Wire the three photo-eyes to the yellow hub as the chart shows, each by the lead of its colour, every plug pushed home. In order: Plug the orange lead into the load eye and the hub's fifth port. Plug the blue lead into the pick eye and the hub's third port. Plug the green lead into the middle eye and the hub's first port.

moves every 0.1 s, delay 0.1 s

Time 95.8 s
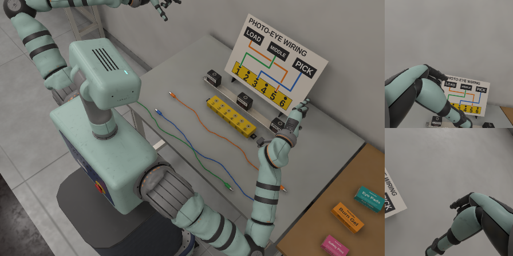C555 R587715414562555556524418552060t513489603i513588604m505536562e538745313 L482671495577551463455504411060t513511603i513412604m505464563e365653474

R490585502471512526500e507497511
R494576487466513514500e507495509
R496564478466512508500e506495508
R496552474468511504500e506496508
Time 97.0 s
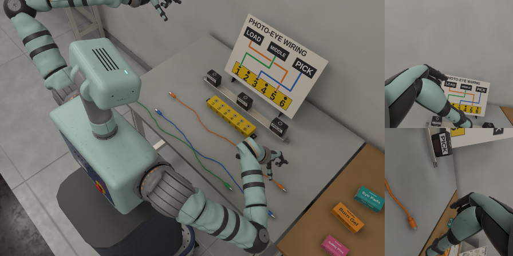C555 R580775394540581457574500568060t513489603i513588604m505536562e543744322 L482671495577551463455504411060t513511603i513412604m505464563e365654474

hold
hold
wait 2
R499497498
hold
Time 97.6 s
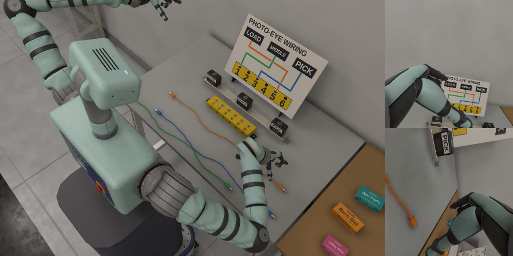C555 R580775394540580456574501568060t513489603i513588604m505536562e543744323 L482671495577551463455504411060t513511603i513412604m505464563e365654474

hold
hold
Rt500505501i500494501 L494503505502500501500t500495501i500506501
Rt500511501i500489501 L489510513504499503500t500489501i500511501
R499499500t500512501i500488501 L483518522507498505500t500488501i500512501
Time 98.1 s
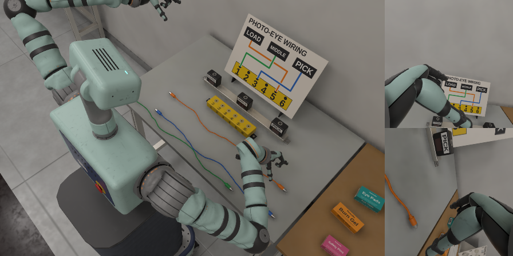C555 R580775394540580456574501568058t513490603i513586605m505536562e543744322 L481671496577552463455504411058t513510603i513414605m505464563e364655475

R499500500t500513500i500492499 L479525528509498506500t500487500i500508499
R499501500t500512500i500493499 L478529530510498507500t500488500i500508499
Rt500512500i500490500 L478531529510498508500t500488500i500510500e489552522
R499500499t500513500i500488500 L481534527510498509500t500487500i500512500e493552520
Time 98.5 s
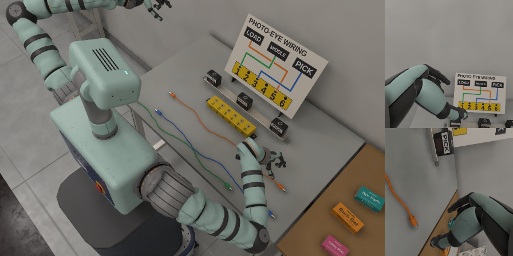C555 R580776394540580456574501568037t513505604i513573605m505536562e543744322 L473683508573562472456512411036t513495604i513427605m505464563e359667480

R500500499t500502500i500498500 L483537527509498510500t500497500i500503500
R500500499t500506499i500494499m500500498 L485539524509498510500t500493499i500506499m500500498
R500500498t500499500i500497500m500501500 L486540522509498510500t500501500i500503500m500499500
R500500498t500503500 L487542519508498511500t500497500
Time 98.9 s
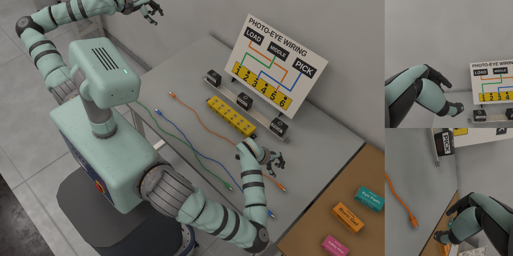C555 R580776394540580456574501568024t513514604i513565605m505536562e543744322 L465700521564575484456518412023t513485604i513436605m505464562e357685486

R500500499i500498500m500500501 L488544516507498512500i500503500m500500501
R500500499t500508499i500493499m500500499 L490545514507499512500t500492499i500508499m500500498
R499500499t500501500i500499500m500499500 L492546513508500512500t500499500i500502500m500501500
R499501499t500504499i500495499 L494546510508500513500i500498500m500500501
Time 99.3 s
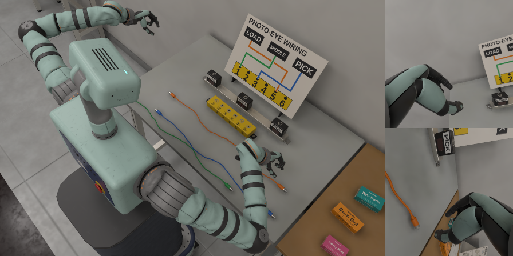C555 R580777394540580456574501568018t513517604i513560605m505537562e543744322 L460720530551586494455521413017t513482604i513441605m505463562e357690487

Rt500498500i500503500m500500501 L497547506507500514500
R500500499 L500547502507500515500
R500500499 L503546499507501515500
R499500499500501499500 L506545495507502515500
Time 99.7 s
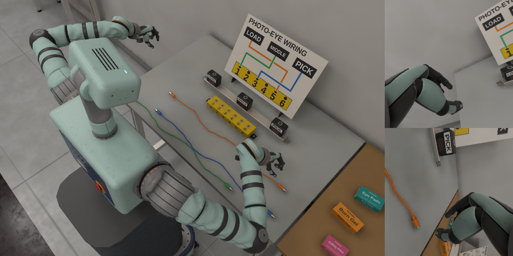C555 R580777394540580456574501568016t513519604i513559605m505536562e542744322 L458742534531595504450520416018t513482604i513439605m505463563e361703491

R499500499 L508544490508502516500
R500500499500500500500 L509541487508503517500
R500500499 L511537485507503517500
R500501499 L515533480507503516500
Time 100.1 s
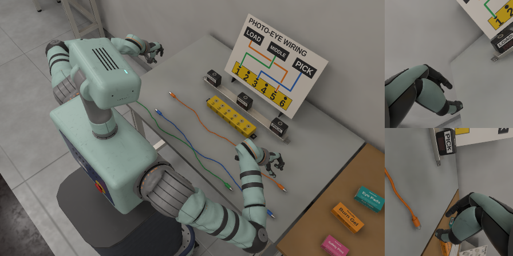C555 R580778394540580455574500567018t513518604i513561605m505536562e542745323 L461763531508599515442517420018t513482604i513439605m505463563e370718493

L518528476507504516500
R499500498 L519522473507504516500
R499501498 L520517470508504516500
R500501499 L522509466508504515500
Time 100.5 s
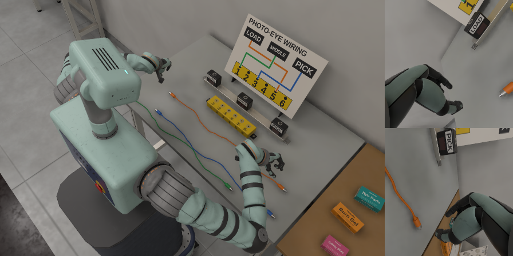C555 R580779394540580455574500567018t513518604i513561605m505536562e542745323 L467776522485596525434510425018t513482604i513439605m505463563e384731494

L523503463508504515500
R500503499 L521504465508504514500
R500508498 L518508470507504513500
R501518497 L509519483504502508500
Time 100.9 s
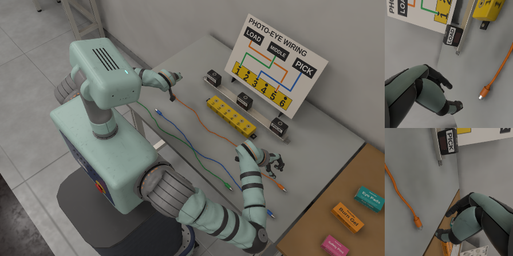C555 R580780394540580455574500567018t513518604i513561605m505536562e542745322 L477779507467586539428503430018t513482604i513439605m505463563e402742490

R502526497 L501529495502501504500
R501524497 L497527500e501502499
R500517497 L496519502
R500508498 L497509501
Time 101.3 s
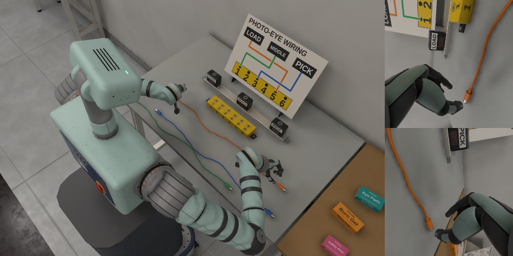C555 R581790392540580455574501567018t513518604i513561605m505536562e540747322 L479790503460581543427500432018t513482604i513439605m505463563e407747487

R499501499 L498502500
hold
hold
hold
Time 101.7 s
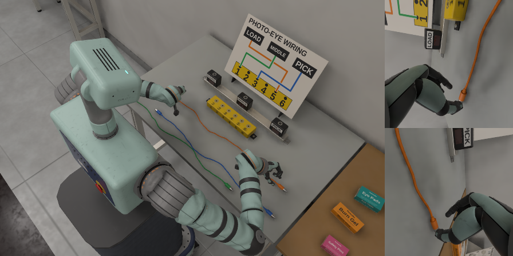C555 R581793392540580455574500567018t513518604i513561605m505536562e540747322 L478793504460581543426500432018t513482604i513439605m505463563e407747487

hold
hold
R499498501 L499497499
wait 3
R505502496 L498502506
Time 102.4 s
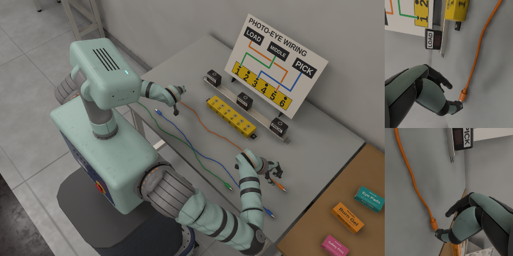C555 R581793392540580455574500567018t513518604i513561605m505536562e540747322 L478792503461581543426500432018t513482604i513439605m505463563e406747487

R511506494e505493498 L496505512
R514510492 L495510515500499500500
R514513491 L494514516
R509513493500501500500 L495514511
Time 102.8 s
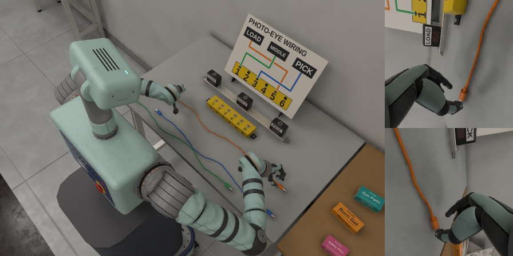C555 R585796390540580455574501567018t513518604i513561605m505536562e541745321 L477795508460581543427500432018t513482604i513439605m505463563e406746488

R503510496 L497511504
R500506499 L498507500
R499504500 L499504499
L499501499
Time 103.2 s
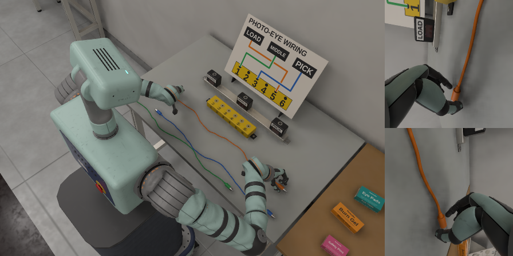C555 R588801388540580455575501566018t513518604i513561605m505536562e541746321 L476801511460581543427500432018t513482604i513439605m505463563e405746488

hold
Rt500503500i500498500
Rt501508499i501493499m500500498 Li500501500
Rt501512498i501488498m500500497 Lt500497500i500502500
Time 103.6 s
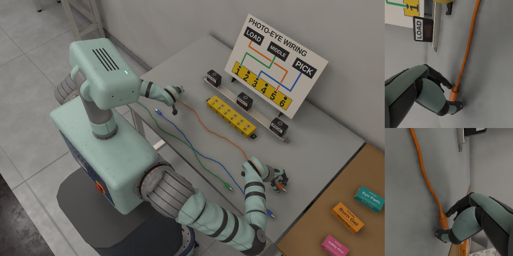C555 R588801389540580455575501566017t512519604i513560605m505536562e541746321 L476801511460581543427500432018t513482604i513439605m505463563e405746488

R499500500t501511498 L499500500t500495500i500505500
Rt501509498i501491498m500500497 L499501500
Rt501507499i501493499m500500497 Lt500495500i500505500
R500500500 Lt500496500i500506500
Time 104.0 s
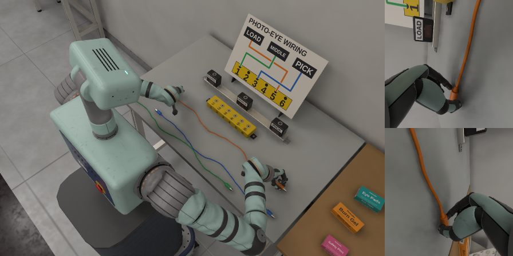C555 R588802389540580455575500566003t513528603i513552604m505536559e541746321 L476801511460581543427500432014t512479604i512441605m505463563e405746488

Ri501493498m500500497 Lt501496500
R499500499t501508498i501492498 L499500500500500500500t501496500i501507500
Rm500500497 Lt501496500i501508500
Lt501496500i501508499
